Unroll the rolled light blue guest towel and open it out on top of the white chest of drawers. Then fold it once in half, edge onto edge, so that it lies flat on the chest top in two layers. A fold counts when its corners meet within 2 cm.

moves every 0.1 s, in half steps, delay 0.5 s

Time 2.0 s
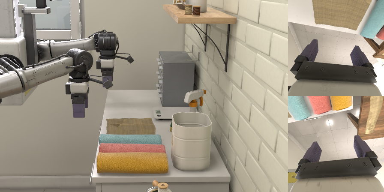C517 R448618580500600500504500400094e381588537 L463617673500600500504500400094e452584753

hold
R502502501 L499502513
R505506503501500498500 L498506534500500500495
R509510505499500497500 L497510563
R510514506500500496500 L497512590500500500492
R511516509500500496500 L496514603
R514516508500500496500 L495516605500500500491
R515516507500500496500 L496518603
R513516506500500496500 L496516603502500501497
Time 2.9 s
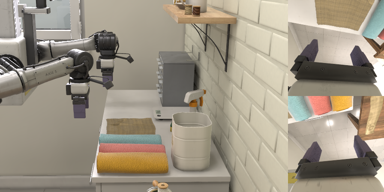C517 R449619580501600500504500400094e381588537 L463618680500600500504500400094e452585760

R512516507500500496500 L495516605e455508594
R514516508500500496500 L495516605502500501497
R514516508500500496500 L495516605
R514516508499500495497 L495516605500500500496
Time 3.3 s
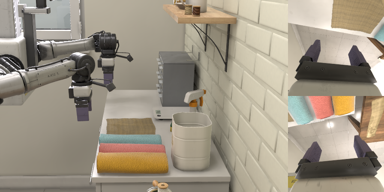C517 R452622582504600500504500400094e382588537 L462622702501600499504499400082e446589782

R513516506499500495500 L496514603
R512516507500500496500e507510500 L495516605500500500497
R514516508500500496500 L495516605
R512516507500500496500 L495516605502500501497
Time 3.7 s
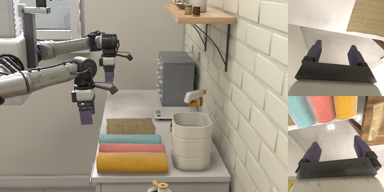C517 R454626584507600501504500400094e383587537 L461624722500600500504500400076e438591797

R513514506501500494500 L496516603
R513516506 L496516603500500500496
R515516507500500496500 L496514603
R514516508499500495500 L495516605e427502540
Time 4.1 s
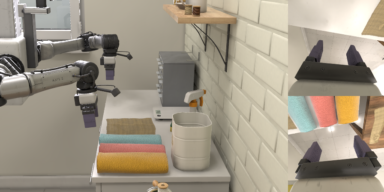C517 R457630585511599500504500400091e386588538 L460628747501600500504500400069e420595818

R512514507 L495514590e438498530
R509510505499500497500 L496510568e455498520
R506506501 L499506541
R503502499501500498500
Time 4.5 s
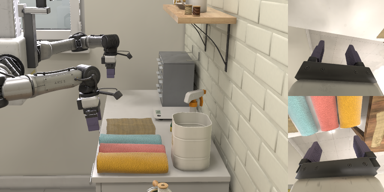C517 R460633587515599501504500400091e387588538 L458632769500600499503499400062e404597829

L501500503
hold
hold
L500500500
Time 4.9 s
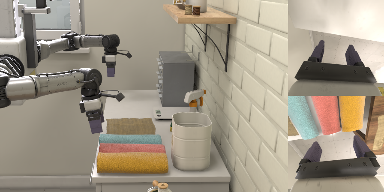C517 R462635588517599500504500400091e389587539 L458634784500600500503500400062e394597833

B500501500
B500510500
B500525500
B500541500
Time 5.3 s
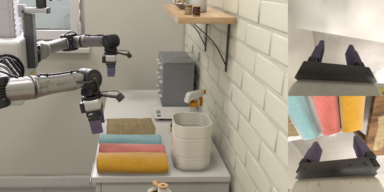C517 R462635588517598501504500400091e389588539 L458634785500600500503500400062e393597834

B500551499
B500553499
B500548500
B500536500
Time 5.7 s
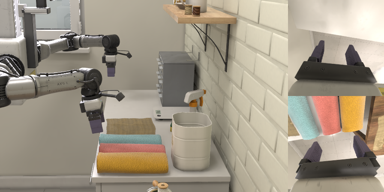C517 R462635591517598500504500400091e388588543 L457634788500600499503499400062e393597838

B500520500
hold
hold
hold
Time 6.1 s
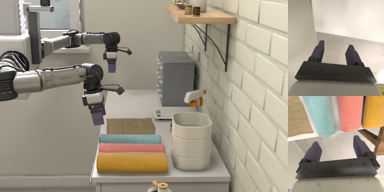C517 R461635615517598501504500400091e387588564 L457634811500600500503500400062e392597860

hold
hold
hold
hold
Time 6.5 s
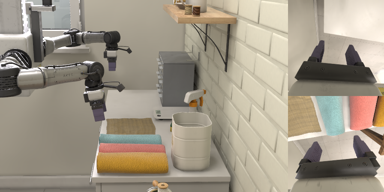C517 R461635620517598501504500400091e387588570 L457634816500600500503500400062e392597865

hold
hold
hold
R515508502500500500496
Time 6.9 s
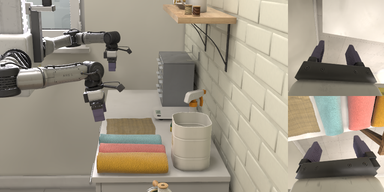C517 R461635619517598501504500400091e387588569 L457634816500600500503500400062e392597864

R536518503
R561528507499498502500
R579536508500498504500
R587542510500498504496
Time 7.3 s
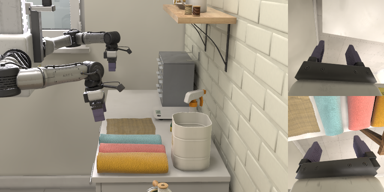C517 R461635619517598501504500400091e387588569 L457634816500600500503500400062e392597864

R585544509e580486541
R570546507500498500496e566490538
R551548505500498500500e551506528
R528550503500498500496e530520516
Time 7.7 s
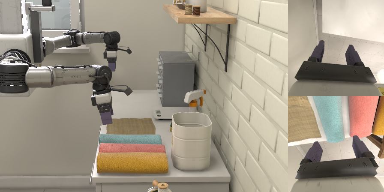C517 R472641620515599501505500400087e399584574 L457634815500600500503500400062e392597865

R513548501e516534505
R504538500500500500496e508528502
R503526499
R503514499498500499496
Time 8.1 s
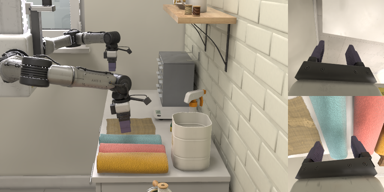C517 R487651622514599501506500400079e413583582 L457634815500600500503500400062e392597865

hold
R500500500500500500496
hold
R500500500500500500496
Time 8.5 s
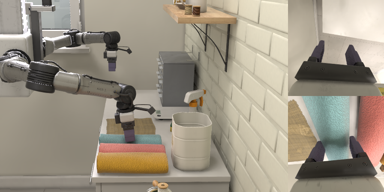C517 R489659622513599501506500400071e416587583 L456634816500600500503500400062e392597865

hold
R500500500500500500496
hold
R500500500500500500496
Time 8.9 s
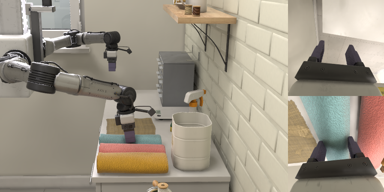C517 R490660622513599501506500400063e416588583 L457634816500600500503500400062e392598865

hold
R500500500500500500496
hold
R500500500500500500496
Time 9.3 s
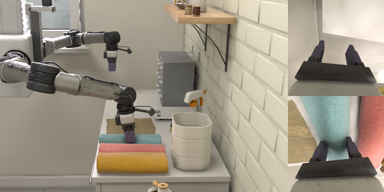C517 R490660622514599501506500400055e416588583 L457634816500600500503500400062e392598865

hold
R500500500500500500496
hold
R500500500500500500496
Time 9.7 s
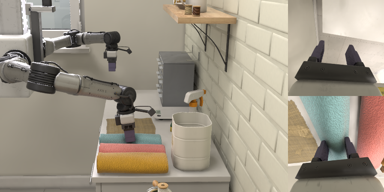C517 R490660622514599501506500400047e416588583 L457634816500600500503500400062e392598865

hold
R500500500500500500496
hold
R500500500500500500496
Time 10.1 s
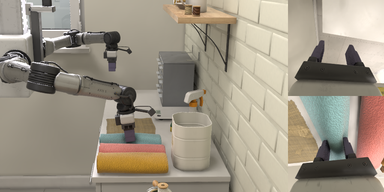C517 R490660622514599501506500400040e416588583 L457634816500600500503500400062e392598865

hold
R500500500500500500496
hold
R500500500500500500496
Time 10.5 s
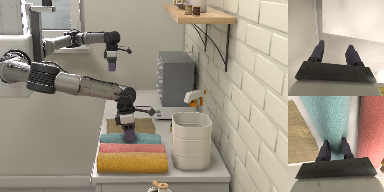C517 R490660622513599501506500400033e416588583 L457634816500600500503500400062e392598865

hold
R500500500500500500496
hold
R500500500501500498496
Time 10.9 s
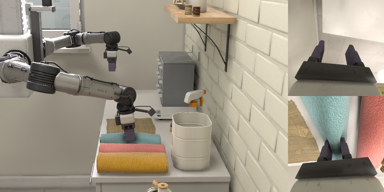C517 R490660622513599501506500400027e416588583 L457634816500600500503500400062e392598865

hold
R498500499500500500496
hold
R500500500500500500506
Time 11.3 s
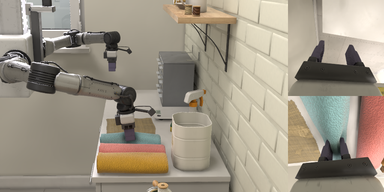C517 R490660622513599500506500400023e416588583 L457634816500600500503500400062e392598865

hold
R500498500
R499484502
R501466503
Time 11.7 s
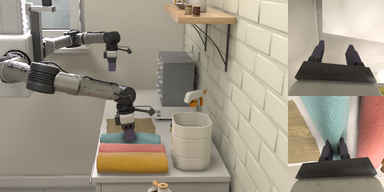C517 R489660622514599500506500400022e416588583 L457634815500600500503500400062e392598865

R500438507
R499418513
R498416531e500466504
R495426551502502501500e511462513
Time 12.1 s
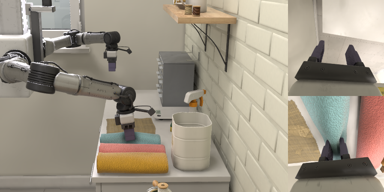C517 R489659622514599500506499400021e416588583 L457634816500600500503500400062e392598865

R492444575e523466523
R487462591e533472531
R487472602500502500500e540472538
R488478605e547472547
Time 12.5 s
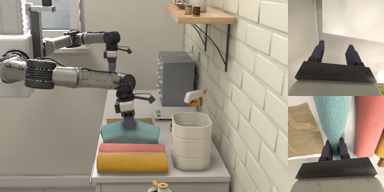C517 R489643625514599500506500400021e414583582 L457634815500600500503500400062e392597865

R492486607502502501500
R496494607
R497500610
R497502610e553482571
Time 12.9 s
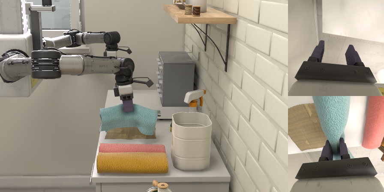C517 R487634643514599500505500400021e421576589 L456634815500600500503500400062e392597865

R496502607e549482574
R496502607e547486577
R497508606500500500500e546494582
R496512603e542498581
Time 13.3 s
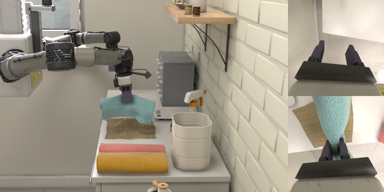C517 R485632667514599500504500400021e432572601 L457634815500600500503500400062e392597865

R497520598e539508579
R498526592e534510579
R497532590e530514579
R497534587e526514581
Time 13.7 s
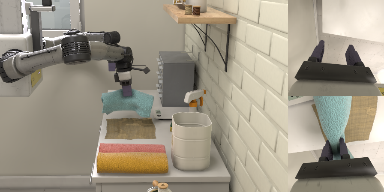C517 R484633689514599500504499400021e442569618 L457634815500600500503500400062e392597865

R498536585498500499500e524520584
R497538582494500499500e520522587
R497540578491500499500e515524591
R498542573488500500500
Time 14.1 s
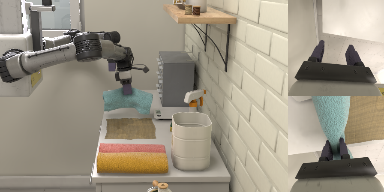C517 R484638710514599500504499400021e450571636 L457634815500600500503500400062e392597865

R498540569485500498500
R497540566482500499500
R497536563479500499500
R497534559478500498500
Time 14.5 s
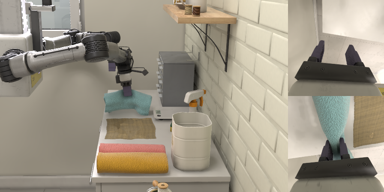C517 R483646725514599497504496400021e453574650 L457634815500600500503500400062e392597865

R496528556475500499506
R499524553473500498500
R500518551476500497500
R500512547480500498500e470542577
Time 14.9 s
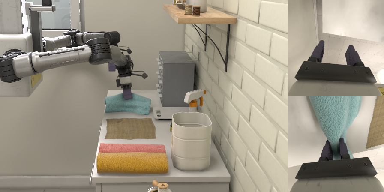C517 R482655742514598484504483402021e454582676 L457634815500600500503500400062e392597865

R498508534484500500500e475542557
R497506521488500500500e481530540
R498504511e490516520
hold
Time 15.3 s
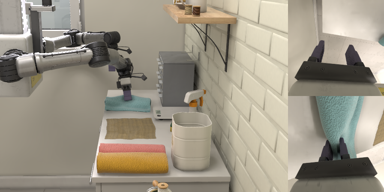C517 R482660753515593466503465406021e449590697 L457634816500600500503500400062e392597865

hold
hold
hold
hold
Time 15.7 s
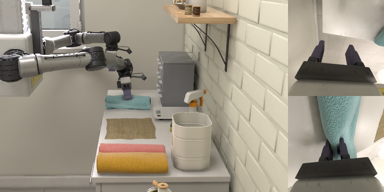C517 R482662759515590459503458409021e445597706 L457634816500600500503500400062e392597865

R500502500500500500519
hold
hold
hold
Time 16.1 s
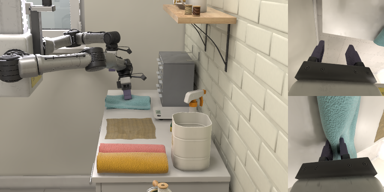C517 R482662759515590459503458409021e445597705 L457634815500600500503500400062e392597865

hold
hold
R501500498
R498490503
R497476510
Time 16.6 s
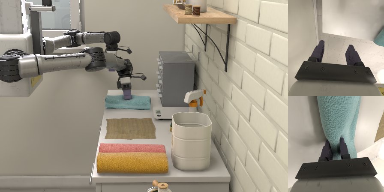C517 R482662759515590459503458409035e445597706 L457634816500600500503500400062e392597865

R491456511503500502500
R486440508510500503503
R482438487517502506500
R480442460524502510506
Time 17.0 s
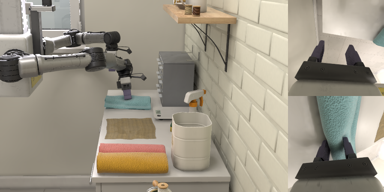C517 R482662759515590459503458409040e445596706 L457634816500600500503500400062e392597865

R478448440529504513500
R476454432533504515500 L500500496
R473464425533502515500e526478364 L498502485
R470476419529502510500 L496502472
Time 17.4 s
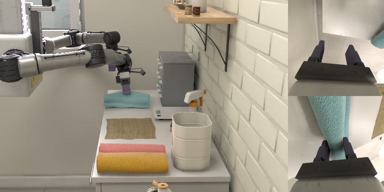C517 R480653761514591462504461408040e445592704 L456634816500600500503500400062e392597865

R469488409524502507500 L495504455
R467498400520500505500 L492506439
R464504397519500504500 L490508431
R464506397518500501500e477510367 L490506431
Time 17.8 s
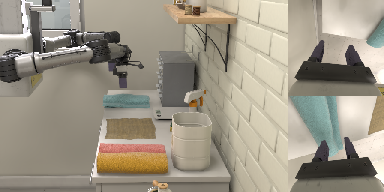C517 R474641748504599484504484401046e454582673 L457634815500600500503500400062e392597864

R465506399518500501500e467508373 L492506432
R464506401517500503500 L493508430
R469508409515500502500 L495510422502500501500
R473506421512500500500 L498512415e568498452
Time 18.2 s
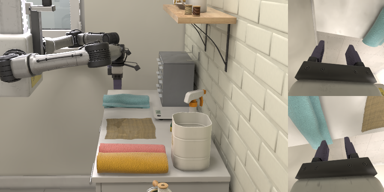C517 R468638729500600501504501400046e454583644 L455635804500600500503500400062e399598861

R479508434509500501500 L503518406504500500500
R484508446508500502500 L506520401507500500500
R487508452506500501500 L508522397507500500500
R486508454504500500500 L507522395506500501500
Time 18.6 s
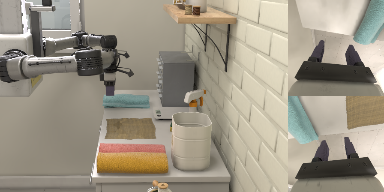C517 R461639710500599513504513401046e449584624 L454636791500600500503500400062e406599857

R486508457504500500500 L508522397506500501500
R488508458506500501500e464504459 L508522402507500500500
R490506466 L505518421
R493504477503500499500 L504512447503500499500
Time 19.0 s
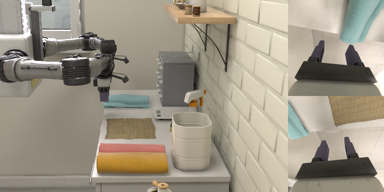C517 R456641694499598521504521402046e438589604 L454640769500600505504505400062e427600841

R495504490 L502506473
hold
R500500500
hold
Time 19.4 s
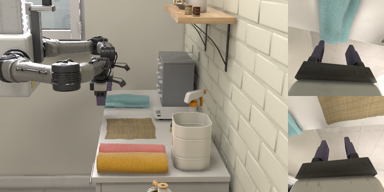C517 R454642685499597525504525403046e430590595 L456645748500600510504510401062e441602822

hold
hold
L515506502503500499497
L535514505506500501494
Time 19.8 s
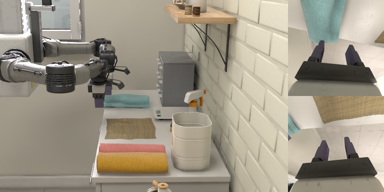C517 R453643683499597526504526403046e429591593 L457646742500599511504511401062e443603818

L556524508511500502500
L573532511513500501490
L582536512514500499500
L579536512514500499500e513502466
L559536510512500500500e511502469
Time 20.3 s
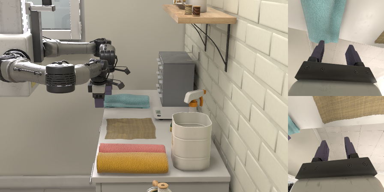C517 R453643683499597526504526403046e429591593 L459647743500599512504512401062e443603817

L540534508508500498500
L520536502
L506536501
L499534502
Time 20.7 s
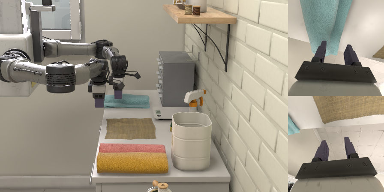C517 R453643683499597525504526403046e429591593 L474654745499598521504521402052e446605810

L499532502
L500526500
L500518500
L500516500502500501500
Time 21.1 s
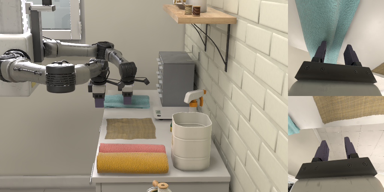C517 R453643683499597526504526403046e429591593 L481661746499597526504526404052e447607807

hold
hold
L499512502505500499500
L499506502510500499497
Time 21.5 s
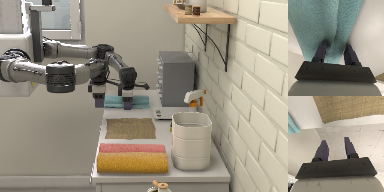C517 R453643683499597526504526403046e429590593 L481666747499597526504526403051e446610807

L500502500513500501500
L500498496513500501496
L500500493512500500500
L500502488509500501496
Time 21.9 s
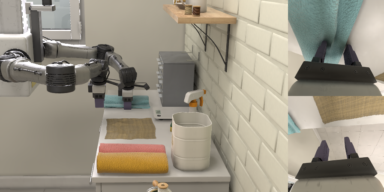C517 R453643683499597526504526403046e429591593 L481666747499597526504526403051e446610807

L499504486507500500500
L499504486504500500496
L499506486497500501500
L499508486491500499496
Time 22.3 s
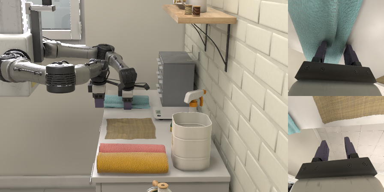C517 R453643683499597526504526403046e429591593 L481666746499594533504533406047e448609804

L500508488487502499500
L499508490484502500496
L499508490482500499500
L500506493484500500496
